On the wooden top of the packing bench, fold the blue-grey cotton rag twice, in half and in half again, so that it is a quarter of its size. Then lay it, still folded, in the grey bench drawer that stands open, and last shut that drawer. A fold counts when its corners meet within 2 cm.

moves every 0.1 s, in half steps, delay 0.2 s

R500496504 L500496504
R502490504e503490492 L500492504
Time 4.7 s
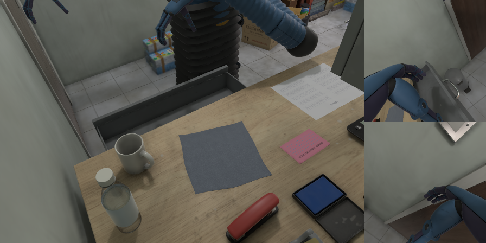C545 R347603527500600500413500451116t515473639i523611642m506611642r489611637e362587658 L486612476500600500587500549116t515527639i523389642m506389642r489388637e605632482

R502478504e504462500 L502480504e492500501
R502462504e506434504 L502466504e488492501
R502454504e508424503 L502454504e488480503
R502444504e510418501 L502444502e492466501
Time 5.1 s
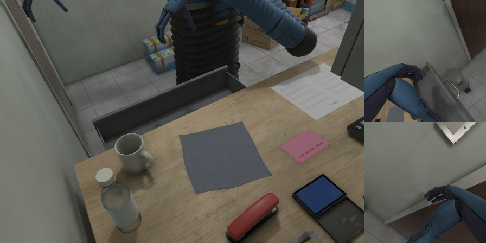C545 R347600527500600500413500451116t515473639i523611642m506611642r489611637e362583658 L486610477500600500587500549116t515527639i523389642m506389642r489388637e604631482

R500440504e510418499 L500440502e492458499
R498444504e510428499 L500444504e494458498
R498452502e508438497 L500450504e496462502
R500458502e508444495 L500456502e498468504
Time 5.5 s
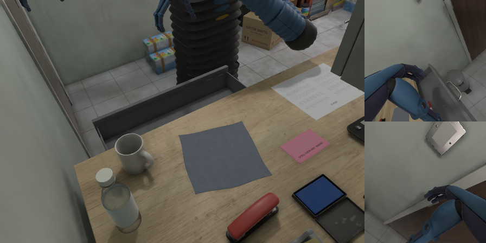C545 R347588527500600500413500451116t515473639i523611642m506611642r489611637e363565660 L486598477500600500587500549116t515527639i523389642m506389642r489388637e602624482

R502454502e508444495 L500452502e498466504
R502454504e508444495 L500454502e498466504
R500454504e508444495 L500454504e498464504
R498454504e508444495 L500452504e496464502
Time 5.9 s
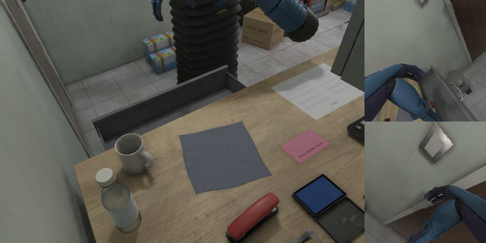C545 R347579527500600500413500451116t515473639i523611642m506611642r489611637e365552661 L486589477500600500587500549116t515527639i523389642m506389642r489388637e601615482

R500456504e506448494 L500454504e496466502
R500460504e506450494 L500456502e496470504
R500460502e506448494 L500460502e496472506
R500466502e506450494 L500468504e497478508
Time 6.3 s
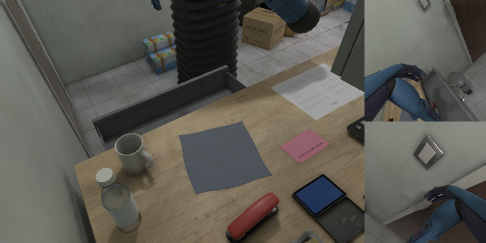C545 R347571527500600500413500451116t515473639i523611642m506611642r489611637e365539662 L486580477500600500587500549116t515527639i523389642m506389642r489388637e600606482

R500480504e504468494 L502482504e499492508
Re504488494 Le498502504
R500498504 L500496504
hold
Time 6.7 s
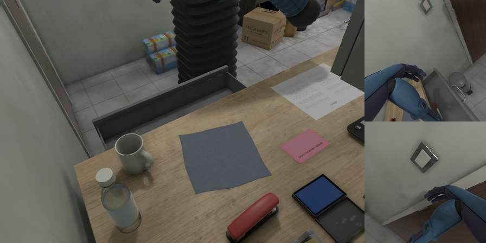C545 R347565527500600500413500451116t515473639i523611642m506611642r489612637e366529663 L486575476500600500587500549116t515527639i523389642m506389642r489388637e599601483

hold
hold
L511504487500502500500t500497501i500503500m500503500r500503500
L520516470500504500500t500494502i500507500m500507500r500507500
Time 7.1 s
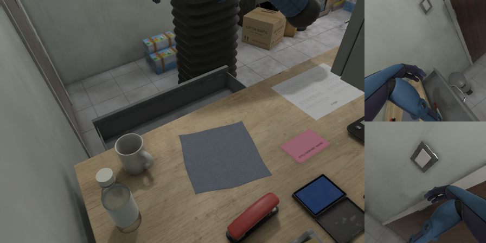C545 R347566527500600500413500451116t515473639i523611642m506611642r489612637e366529663 L486575476500600500587500549116t515527639i523389642m506389642r489388637e599601483

L531530454500504500500t500492502i500509500m500510500r500509500
L538538441498506500500t500491501i500510500m500510500r500510500
L543544431500508498500t500491502i500510500m500510500r500510500
L545546426500508498500t500492502i500511500m500510500r500511500
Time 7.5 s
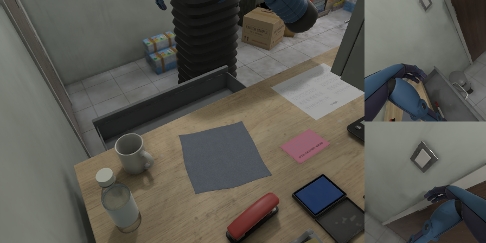C545 R347566527500600500413500451116t515473639i523611642m506611642r489612637e366528663 L491580469500600500589500546107t515519641i523397642m506398642r490397637e600608487

L544546424498508498500t500489500i500511500m500511500r500511500
L545546426498508498500t500492499i500511500m500511500r500511500
L547546426498508498500i500510500m500511500r500510500
L546548424500508500500t500496501i500510500m500511500r500510500
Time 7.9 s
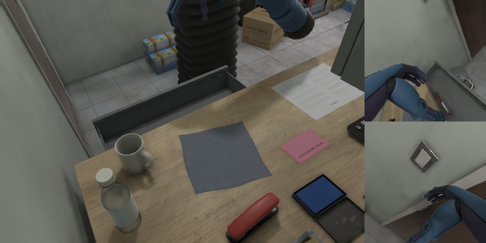C545 R347566527500600500413500451116t515473639i523611642m506611642r489612637e366528663 L500591452501600500591499541080t515506642i523412642m506411642r490411637e603619495

L546548424500508500500t500493499i500511500m500511500r500511500
L546548424498506498500t500492499i500511500m500511500r500511500
L547548426498506498500t500494500i500506500m500505500r500506500
L545546426498508498500t500493501i500505500m500505500r500505500
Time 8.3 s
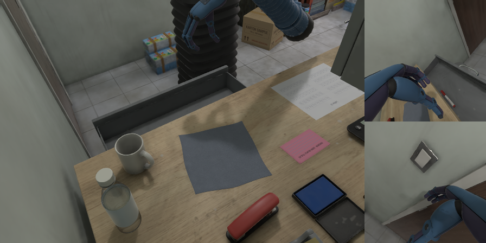C545 R347565527500600500413500451116t515473639i523611642m506611642r489612637e366528663 L510602435501600501594499535061t515501643i523425642m506426642r490425637e605624500

L544546424498508500500t500491501i500504500m500503500r500503500
L546546424498508500500t500490501i500503500r500503500
L546548424500508498500t500497501i500502500
L546546424500508498500t500486502i499508498m500505499
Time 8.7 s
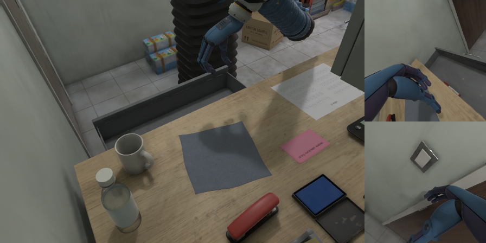C545 R347565527500600500413500451116t515473639i523611642m506611642r489612637e366528663 L519614419501600501595498530045t515492644i523433642m506432642r490431637e607625502

L545546426498508498500t500498500i500499500m500501500
L543548429498506498500t500498499i500498500m500499500
L538554439498506500500t500502499
L532558451498504500500
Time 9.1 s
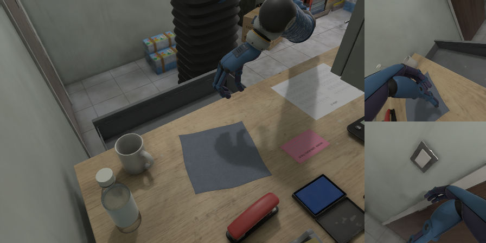C545 R347565527500600500413500451116t515473639i523611642m506611642r489612637e366528663 L529625402502600501597497524033t515484645i523436642m506435642r490432637e606623500

L525562464
L518562473
L511552483
L507536489
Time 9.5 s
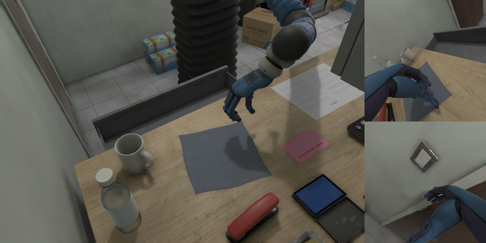C545 R347565527500600500413500451116t515473639i523611642m506611642r489612637e366528663 L535639391502600501598497522036t515484644i523433642m506433642r490432637e605622498

L506518496
hold
hold
hold
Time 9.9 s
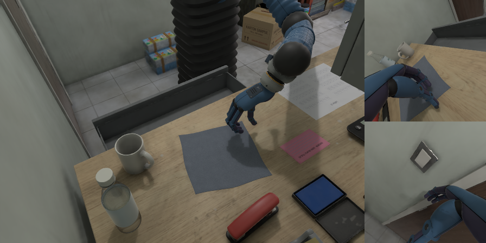C545 R347565527500600500413500451116t515473639i523611642m506611642r489612637e366528663 L537646389502600501598497522036t515484644i523433642m506433642r490432637e604624499

hold
L500494504
L500492506
L500490506
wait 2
